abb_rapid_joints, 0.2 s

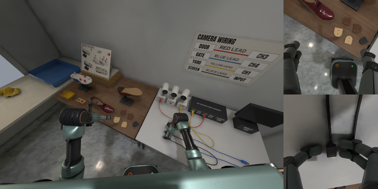R joints -4 5 96 14 -94 -150, 384 -228 3, -4 16 -99, -87 47 12, 32, tips 0 -25 130, 12 24 131, -12 24 131. L joints -5 7 138 6 -108 95, 421 249 235, 42 0 -91, 0 -100 0, 126, tips 0 75 145, 12 -74 147, -12 -74 147. Torso joints 807. Base. Camera 130 -4 786, 65 -4 -76, -6 -100 0
T_ROB_R: MoveAbsJ [-4.2,5.0,95.7,14.4,-93.7,-150.2], vmax, fine, tool0;
T_ROB_R: g_MoveTo 31.8;
T_ROB_R: Set_thumb [0.0,-24.9,129.6];
T_ROB_R: Set_index [11.5,24.0,130.6];
T_ROB_R: Set_middle [-11.5,23.9,130.6];
T_ROB_L: MoveAbsJ [-5.5,6.5,138.4,6.0,-107.6,95.1], vmax, fine, tool0;
T_ROB_L: g_MoveTo 126.1;
T_ROB_L: Set_thumb [0.0,75.1,145.4];
T_ROB_L: Set_index [11.5,-74.0,146.6];
T_ROB_L: Set_middle [-11.5,-74.0,146.6];
Set_torso [807.1];
Set_base [0.0,0.0,0.0];

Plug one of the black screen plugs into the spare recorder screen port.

T_ROB_R: MoveAbsJ [-4.2,5.0,95.3,14.4,-93.2,-150.3], vmax, fine, tool0;
T_ROB_R: Set_thumb [0.0,-25.5,129.8];
T_ROB_R: Set_index [11.5,24.4,130.7];
T_ROB_R: Set_middle [-11.5,24.5,130.9];
T_ROB_L: MoveAbsJ [-5.4,6.4,138.3,5.9,-107.6,95.0], vmax, fine, tool0;
T_ROB_L: Set_index [11.5,-74.1,146.5];
T_ROB_L: Set_middle [-11.5,-74.1,146.5];
Set_base [0.2,-0.2,0.0];
